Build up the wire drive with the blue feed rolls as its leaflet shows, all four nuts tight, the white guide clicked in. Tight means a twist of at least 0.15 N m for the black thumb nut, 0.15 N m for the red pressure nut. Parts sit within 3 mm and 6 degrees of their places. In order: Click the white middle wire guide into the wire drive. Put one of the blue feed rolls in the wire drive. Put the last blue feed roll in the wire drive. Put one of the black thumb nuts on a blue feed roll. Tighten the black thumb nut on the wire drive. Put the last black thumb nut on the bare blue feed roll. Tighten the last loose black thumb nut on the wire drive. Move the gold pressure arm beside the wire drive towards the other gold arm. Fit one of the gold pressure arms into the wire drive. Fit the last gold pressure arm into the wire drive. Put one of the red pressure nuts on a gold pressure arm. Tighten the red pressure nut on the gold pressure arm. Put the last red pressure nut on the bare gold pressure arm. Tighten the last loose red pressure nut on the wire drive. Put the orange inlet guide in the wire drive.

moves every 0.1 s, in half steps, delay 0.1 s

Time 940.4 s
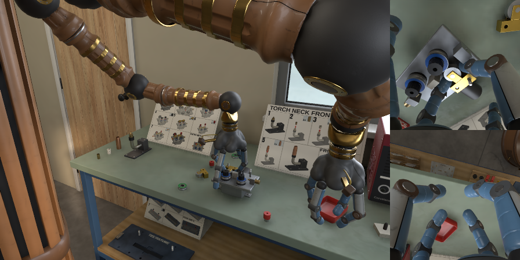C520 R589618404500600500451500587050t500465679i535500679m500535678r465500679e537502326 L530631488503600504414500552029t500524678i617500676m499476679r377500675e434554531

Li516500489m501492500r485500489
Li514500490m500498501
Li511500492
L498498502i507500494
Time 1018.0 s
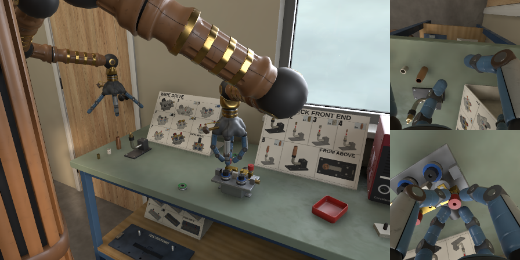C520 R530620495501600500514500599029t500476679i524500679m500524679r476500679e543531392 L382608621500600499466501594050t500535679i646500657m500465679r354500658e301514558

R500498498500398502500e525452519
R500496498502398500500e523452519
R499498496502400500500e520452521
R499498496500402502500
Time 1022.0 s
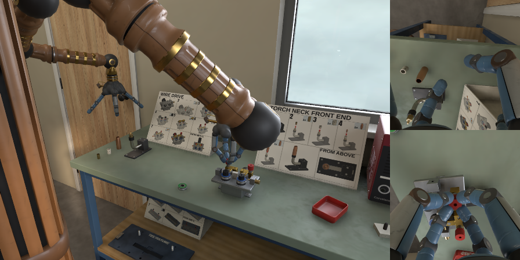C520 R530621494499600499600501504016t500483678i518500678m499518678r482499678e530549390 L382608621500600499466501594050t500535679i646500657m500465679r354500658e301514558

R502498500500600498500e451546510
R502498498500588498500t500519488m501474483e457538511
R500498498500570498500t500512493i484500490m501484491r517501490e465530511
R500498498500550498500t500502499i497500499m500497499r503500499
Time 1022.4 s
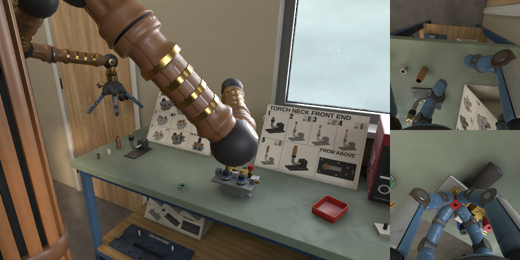C520 R530621494499600500578501438016t500483678i517500678m498519678r482499678e519559391 L382608621500600499466501594050t500535679i646500657m500465679r354500658e301514558

R502498498500514498500t500499500i501500500m500501500r499500500
R502498498500456498500t500498500i501500500m500501500r499500500
R500498498500414498500t500498499i502500499m501501499r499500499e550458494
R501498496500398500500t500498499i503500499m501502499r499501499e560446494
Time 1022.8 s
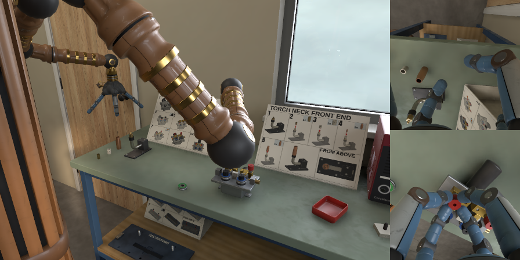C520 R530621494500600500578500437020t500481679i519500679m498521679r479498679e518561391 L382608621500600499466501594050t500535679i646500657m500465679r354500658e301514558

R501500496500394500500t500497500i504500500m501503500r498501499e558446498
R500498498500394502500i502500500m500502500r498501499e553446501
R498498498500396502500e550444504
R498498498502396502500t500499500e548444506
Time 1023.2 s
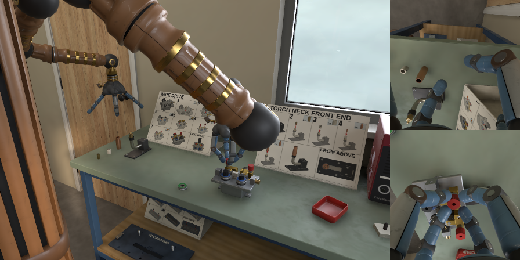C520 R531621495501600499598499520026t500477679i522500678m499523678r477499678e530549390 L382608621500600499466501594050t500535679i646500657m500465679r354500658e301514558

R499498496502398502500i501500501r500500501e543446507
R499498496500398502500t500499500m501501501e539446510
R499498496500398502500r500501501e536446514
R501498496500398502500i501500500e534446515
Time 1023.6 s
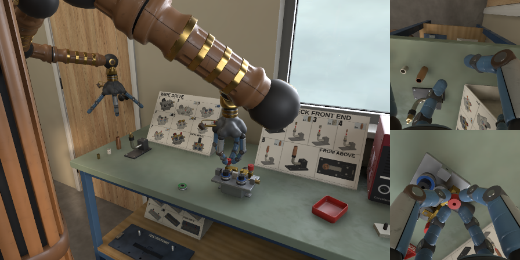C520 R530621495501600500562500578027t500477679i523500678m499523678r476499679e540537391 L382608621500600499466501594050t500535679i646500657m500465679r354500658e301514558

R500498498500398500500e531448517
R500498498502400500500e527450518
R501498496500400502500e525452517
R499498496500398502500e522452521
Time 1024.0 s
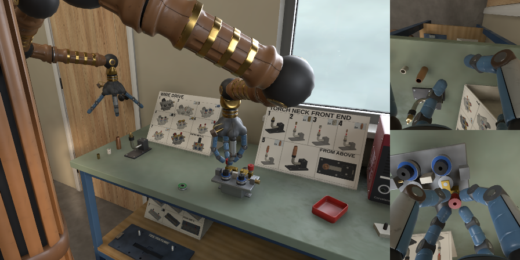C520 R530621495501600500479500598028t500476679i524500678m500524679r476500679e547525394 L382608621500600499466501594050t500535679i646500657m500465679r354500658e301514558

R498498498500398502500e518454522
R500498498500402500500e516456522
R498498498502404500500e514460521
R498498498500404500500e514462521
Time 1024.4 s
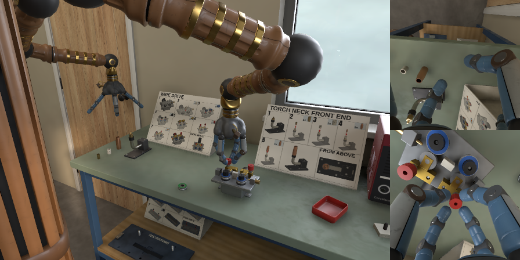C520 R530621495500600500422500563028t500476679i524500678m500524679r476500679e551515398 L382608621500600499466501594050t500535679i646500657m500465679r354500658e301514558

R501498496500404500500e512462523
R499498496500402502500e510464522
R499498496500402500500e507464524
R500498498500404500500e505466524
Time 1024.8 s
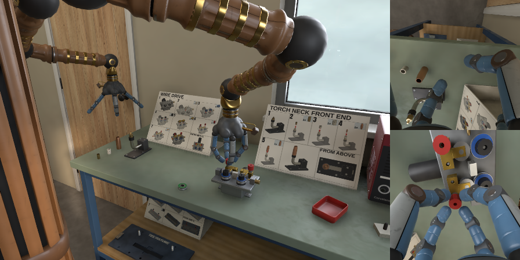C520 R530621494500600500401500483028t500476679i524500678m500524679r476500679e554506402 L382608621500600499466501594050t500535679i646500657m500465679r354500658e301514558

R500498498500408500500t500502500i499500500m500498500r503500500e503468523
R501498496500428500500t500505500i496500500m500495500r505500500
R501498496500456500500r505500500
R499498496500480502500t500505500i496500500m500495500r506500500
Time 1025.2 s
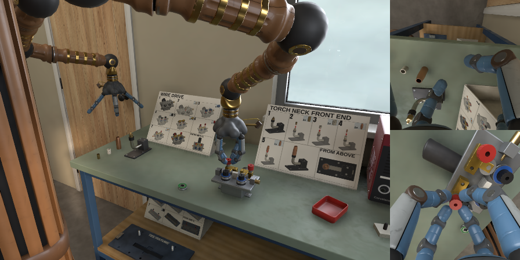C520 R530621494500600500429500430023t500479679i522500679m500522679r479500679e555499407 L382608621500600499466501594050t500535679i646500657m500465679r354500658e301514558

Rt500505500i495500500m500500499r501500499
Rt500499500i495500500
Rt500503498i496500498m501494497r507500497
R498500498502504500500t500510494i488500492m501483492r518500491
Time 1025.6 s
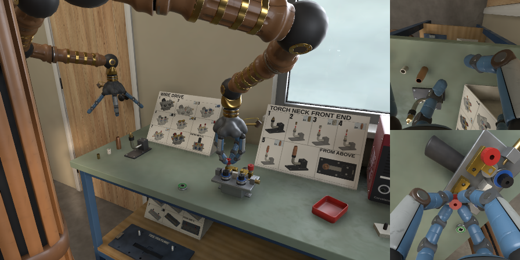C520 R530620494500600500433499426021t500481679i519500680m499521679r480500679e555498407 L382608621500600499466501594050t500535679i646500657m500465679r354500658e301514558

R498500498502536500500t500515492i481500488m500477488r524500487
R500500498500574500500i480500488e495524493
R500498498500592500500t500515491i478500487m499477487r524500486
R500498498500596498500t500517490i476501485m498475485r526500484
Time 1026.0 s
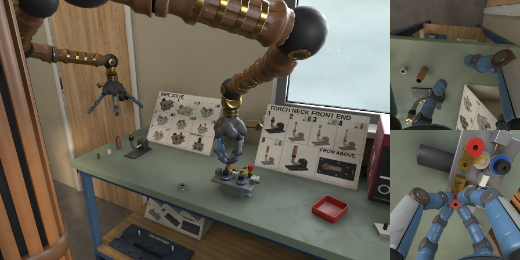C520 R530621494499600500414499448016t500483678i519500678m501519678r483500679e555501405 L382608621500600499466501594050t500535679i646500657m500465679r354500658e301514558

R498498498500596498500t500519488i472501482m498471482r529499481e490536488
R498498498500598500500e490536488
R498498498500600500500e489540485
R498498498500600500500i473501482e486542487
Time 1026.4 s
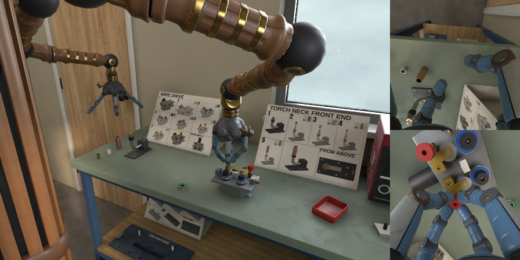C520 R530621494500600500405500530016t500483678i518500678m500518678r483500679e553509401 L382608621500600499466501594050t500535679i646500657m500465679r354500658e301514558

R500498498500598500500e484542487
R500498498500598500500e482544488
R500498498500600500500e480546488
R500498500500600500500e478548489
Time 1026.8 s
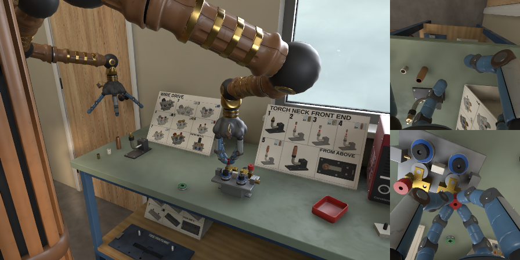C520 R530621495500600500452500588016t500483678i518500678m500518678r483500679e550518396 L382608621500600499466501594050t500535679i646500657m500465679r354500658e301514558

R500498500500600498500m498473483r528500482e477548491
R500498500500600498500e475548491
R500498500500600500500e471550492
R500498500500602500500e469550493
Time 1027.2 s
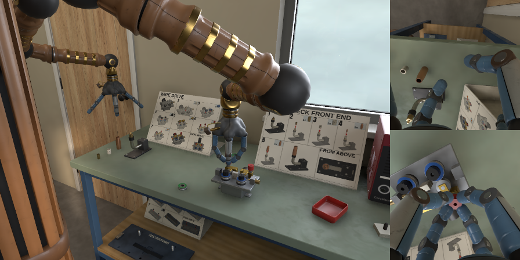C520 R530621495500600500517500598016t500483678i518499678m500518678r483499679e545529393 L382608621500600499466501594050t500535679i646500657m500465679r354500658e301514558

R500498500500602498500e465552493
R500498500500604498500e462554494
R500498498502604498500e458554495
R502498498502604498500e455554499
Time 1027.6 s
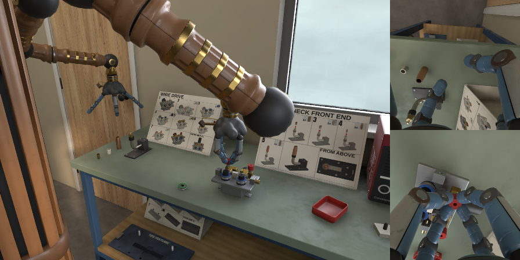C520 R530621494500600499582501557016t500482678i518500678m500518678r483499679e537541391 L382608621500600499466501594050t500535679i646500657m500465679r354500658e301514558

R502498498500604500500e452552504
R502498498500604500500e451552508
R500498498500602498500e451550508
R500498498500592498500e455542509
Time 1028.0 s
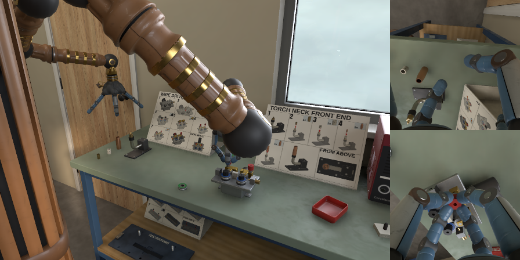C520 R530621494499600500596501471016t500483678i518500678m499518678r483499679e526553390 L382608621500600499466501594050t500535679i646500657m500465679r354500658e301514558

R500498498500576498500t500515491i479501487m498480488r522500487e461532512
R500498498500556498500t500505497i493500496m500493496r508500496e471522510
R500498498500530498500t500499500i501500500m500501500r499500500
R500498498500474498500t500499500i501500500
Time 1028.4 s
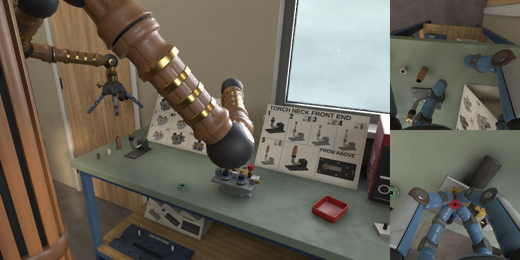C520 R530621494499600500570500429017t500482679i518500678m499518678r482499679e517561391 L382608621500600499466501594050t500535679i646500657m500465679r354500658e301514558

R500498500500422498500t500499500i502500500m500501500r499500500e543464499
R500500498500400500500t500498499i502500499m501502499r499501499e558450498
R500500498500396500500t500496499i504500500m501503499r497501499e556448497
R498500498502396500500i502500500m501503500e553448499
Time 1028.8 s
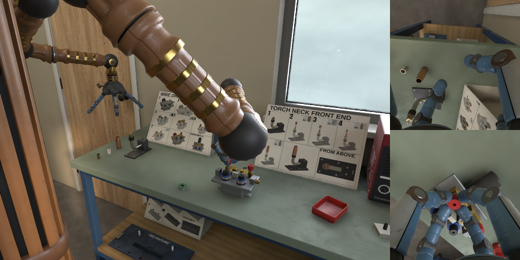C520 R530621494500600499594499465022t500479679i520500678m499521679r479498680e524555391 L382608621500600499466501594050t500535679i646500657m500465679r354500658e301514558

R498498498502396502500m500502500e551446502
R499498496500398502500r498500500e545444507
R499498496500398502500t500500501i501500501r499501500e543444509
R501498496500398502500m500501501e541446511
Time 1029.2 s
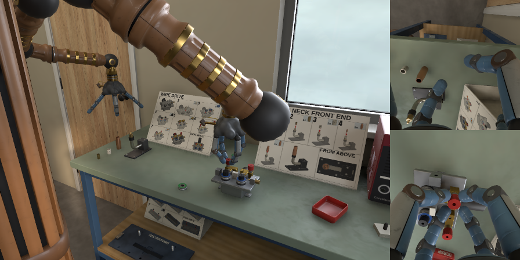C520 R530621495501600500586499551027t500476678i523500678m500523678r476499679e535543390 L382608621500600499466501594050t500535679i646500657m500465679r354500658e301514558

R501498496500398502500e536446514
R500498498500398502500i501500500e534446515
R500498498500398500500e531448517
R498498498502400500500e527450518
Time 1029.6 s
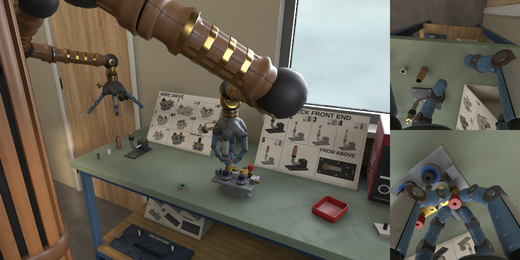C520 R530621495501600500524500597028t500476679i524500679m500524679r476500679e543531393 L382608621500600499466501594050t500535679i646500657m500465679r354500658e301514558

R498498498500400502500e525452517
R501498496500398502500e522454521
R500498498500398502500e520454523
R500496498500400500500e516454522
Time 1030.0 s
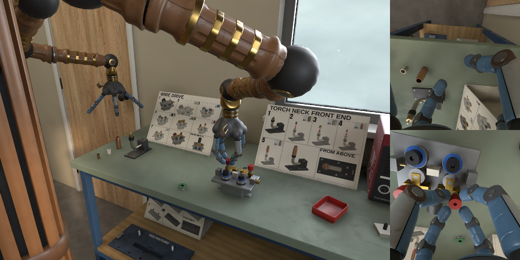C520 R530621495500600500448500586028t500476679i524500679m500524679r476500679e549520396 L382608621500600499466501594050t500535679i646500657m500465679r354500658e301514558

R498498498500402500500e514458521
R499498496500404502500e514460521
R501498496500404500500e512462521
R500498498502404500500e510464522
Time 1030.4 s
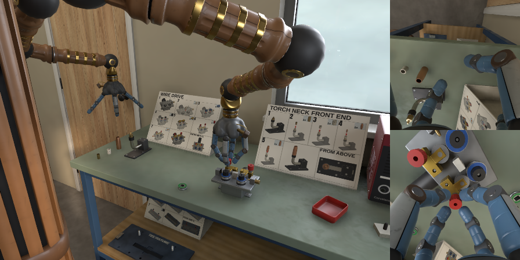C520 R530621495500600500407500536028t500476679i524500679m500524679r476500679e553510400 L382608621500600499466501594050t500535679i646500657m500465679r354500658e301514558

R498498498500404502500t500499500e507466524
R500498498500404500500e505468524
R500498498500404500500t500501500m500499500e503468523
R499498496500420500500t500505500i495500500m500495500r505500500e502474519
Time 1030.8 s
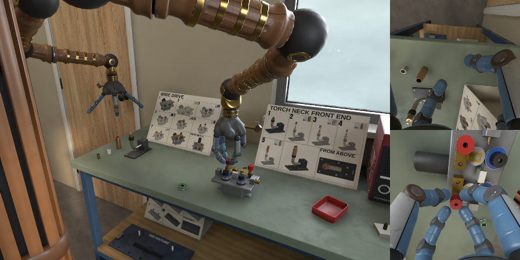C520 R530621495500600500411500454029t500476679i524500679m500524679r476500679e554502405 L382608621500600499466501594050t500535679i646500657m500465679r354500658e301514558

R499498496500448500500e501484513
R499498496500474500500t500505500i495500500m500494500r505500500e500494508
Rt500505500i495500500m501500500r506500500e501500504
Rt500505500i499500500r501500500
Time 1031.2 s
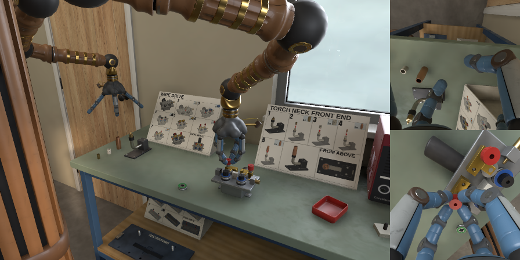C520 R530621494500600500432500427021t500481679i520500679m499521680r480500679e555498407 L382608621500600499466501594050t500535679i646500657m500465679r354500658e301514558

R500500498502500500500t500505497i492500496m501490495r508500496
Rt500512492i481500488m500478488r519500488
R499500496t500518487i472500481m500469480r528500481
R498498498500526500500i472500482m500470481r528500481
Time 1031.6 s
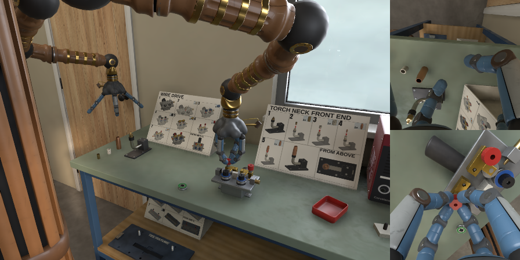C520 R530621494500600500432500426017t500483678i518500678m500519679r482500679e555498407 L382608621500600499466501594050t500535679i646500657m500465679r354500658e301514558

R500498498500564500500
R500496498500588500500r527500482e494528491
R498496498500596500500e492528490
R498498498500596500500e491534486
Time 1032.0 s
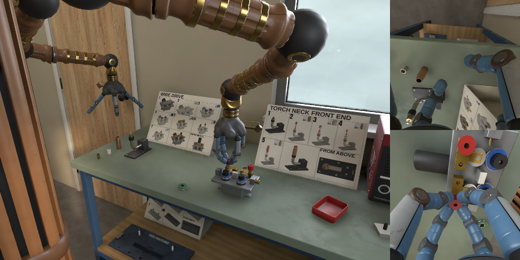C520 R530621494500600500408500460016t500483678i518500678m500519679r483500678e555502405 L382608621500600499466501594050t500535679i646500657m500465679r354500658e301514558

R498498498500596500500e491538486
R498498498500598500500e489540485
R500498498500600498500e487542485
R500498500500600498500e485542485
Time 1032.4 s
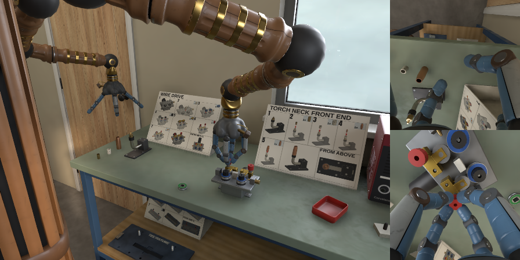C520 R530621494500600500409500542016t500483678i518499678m500519678r483500678e553510400 L382608621500600499466501594050t500535679i646500657m500465679r354500658e301514558

R500498500500598500500e484544487
R500498500502598500500i473502482m498472482e482544486
R500498500500600498500e480546486
R500498498500600498500e478546489
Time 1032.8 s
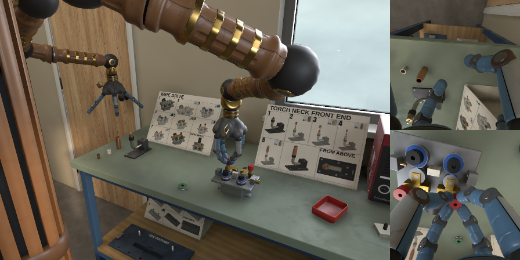C520 R530621495500600500464500593016t500483678i518499678m500518678r483499678e549520396 L382608621500600499466501594050t500535679i646500657m500465679r354500658e301514558

R500496498500600500500e476548489
R500496500500602500500e471550490
R500498500500604498500e469552492
R500498500500604498500e467552493
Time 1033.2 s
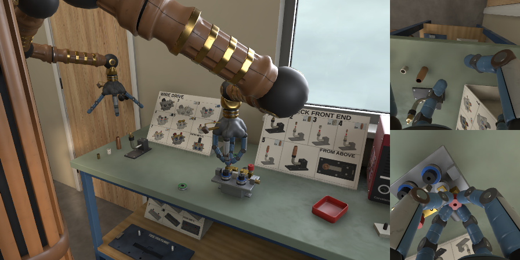C520 R530621495500600499540501592016t500482678i518500678m499518678r483499678e544531393 L382608621500600499466501594050t500535679i646500657m500465679r354500658e301514558

R502496500500604498500e462554494
R502496498500604498500t500519488m500473483r527503482e460554496
R502498498502604498500e458552497
R502498498502604498500e455552501
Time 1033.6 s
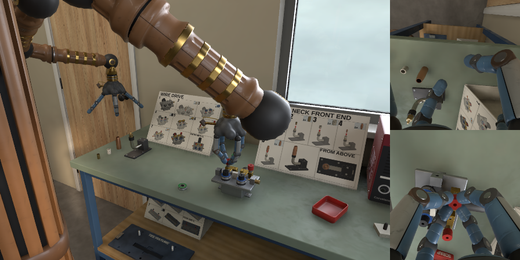C520 R530621494500600499594501534016t500482678i518500678m499518678r482499678e535543391 L382608621500600499466501594050t500535679i646500657m500465679r354500658e301514558

R502498498500604498500e452552504
R502498498500604498500e451552510
R502498498500594498500e453544511
R500498498500580498500t500516490i477500486m501477486r524502485e459536510
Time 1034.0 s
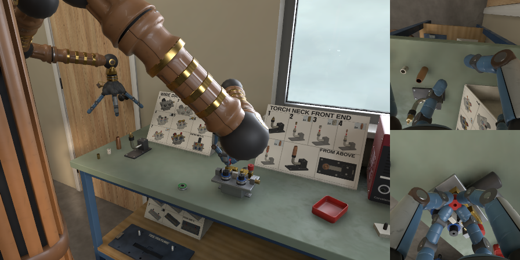C520 R530621494499600500590500457016t500483678i517500678m499518678r482499678e525555390 L382608621500600499466501594050t500535679i646500657m500465679r354500658e301514558

R500498498500560498500t500507497i490500495m500490495r511501495e469526510
R500498498500538498500t500499500i501500500m500500499r499500500
R500498498500486498500t500499500m500501500
R500500498500432500500t500499499i502500499m500501499r499500499e539466498
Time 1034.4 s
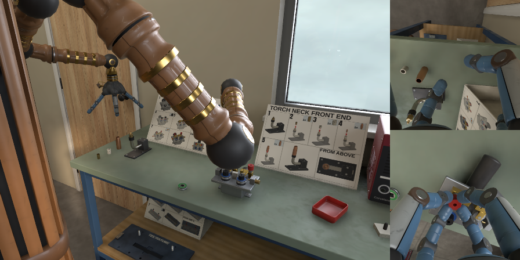C520 R530621494500600500569500427019t500481679i519500678m498520679r480499679e517561391 L382608621500600499466501594050t500535679i646500657m500465679r354500658e301514558

R500500498500406500500t500498499i502500499m501501499r499500499e556450497
R500498498500400500500t500497500i503500500m501503500r498501500e555448499
R501496496500398500500t500497500r498501499e551448500
R499496496502398502500i501500500e549448502
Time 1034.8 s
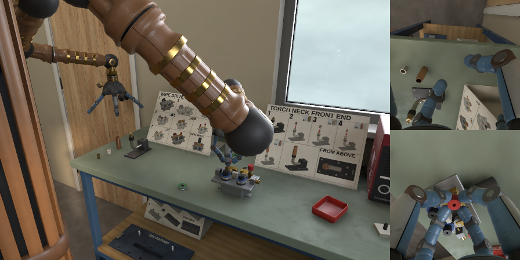C520 R531621495501600499599499489024t500478678i521500678m499522678r478499679e527552390 L382608621500600499466501594050t500535679i646500657m500465679r354500658e301514558

R498498498502400502500r499500500e546446505
R498498498500400502500i501500500e543446509
R501498496500402502500i502500501r499501501e540448512
R501498496500402502500m501501500e536448512
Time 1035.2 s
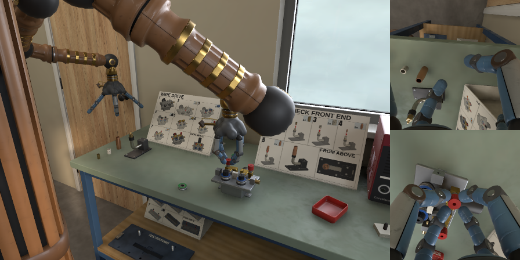C520 R530621495501600500584500554027t500477678i522500678m499523679r477499678e537541391 L382608621500600499466501594050t500535679i646500657m500465679r354500658e301514558

R500498498500402502500t500499501e532448515
R500498498502402500500e529450516
R498498498502400500500e527452516
R499498496500400502500e525452519
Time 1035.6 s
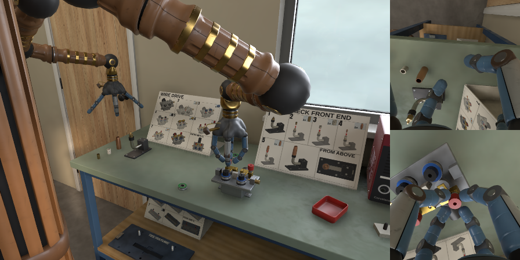C520 R530621495501600500514500599029t500476679i523500678m500524679r476500679e545529393 L382608621500600499466501594050t500535679i646500657m500465679r354500658e301514558

R499498496500402502500e522452521
R500498498500402500500e520454523
R500498498500402500500e518458522
R499498496500402500500e516458522
